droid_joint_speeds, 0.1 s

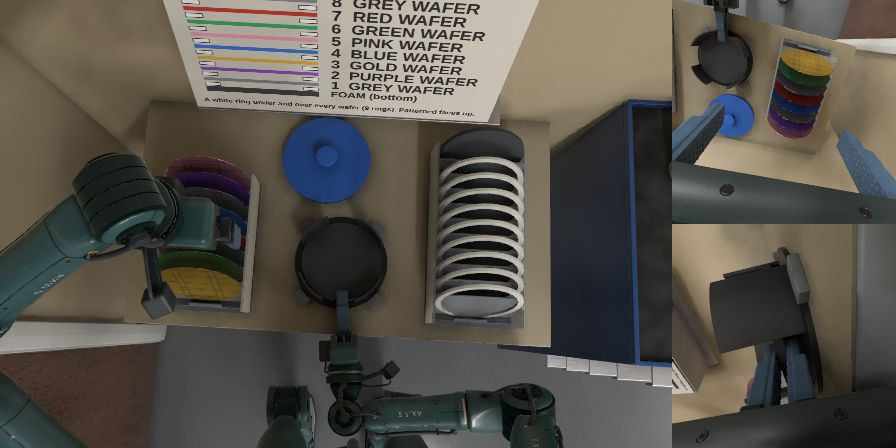R joints 28 15 -100 101 -58 -91 7, 365 23 867, 99 10 -12, -12 -2 -99, 8. L joints 120 45 -82 96 -64 115 -122, 406 217 1267, 0 0 -100, 0 100 0, 110. Torso joints 447. Base. Camera 309 29 1957, 17 1 -98, 6 -100 0

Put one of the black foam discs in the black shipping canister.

[0.01, 0.00, 0.00, -0.03, -0.04, 0.01, 0.03, 0.79, 0.00, 0.00, 0.00, 0.01, 0.00, 0.00, 0.01, 0.36, 0.000, 0.000, 0.000, 0.00]
